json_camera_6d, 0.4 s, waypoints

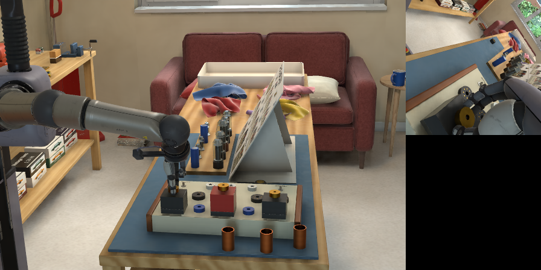R -72 126 1549, 3 95 32, -2 -32 95, 23, tips 12 20 104, 20 56 105, 5 56 105, -8 33 56. Base. Camera 718, -3 -95 -31
{"arm": {"position": [-0.072, 0.126, 1.549], "rotation": [-0.999, 0.037, -0.009, -0.020, -0.322, 0.946], "gripper": 0.023, "thumb": [0.012, 0.020, 0.104], "index": [0.020, 0.056, 0.105], "middle": [0.005, 0.056, 0.105], "ring": [-0.008, 0.033, 0.056]}, "base": [0.000, 0.000, 0.000]}

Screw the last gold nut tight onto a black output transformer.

{"arm": {"position": [-0.073, 0.127, 1.548], "rotation": [-0.725, -0.191, 0.662, 0.688, -0.250, 0.682], "gripper": 0.004, "thumb": [0.014, 0.038, 0.099], "index": [0.019, 0.046, 0.103], "middle": [0.005, 0.046, 0.101], "ring": [-0.008, 0.033, 0.054]}, "base": [0.000, 0.000, 0.000]}
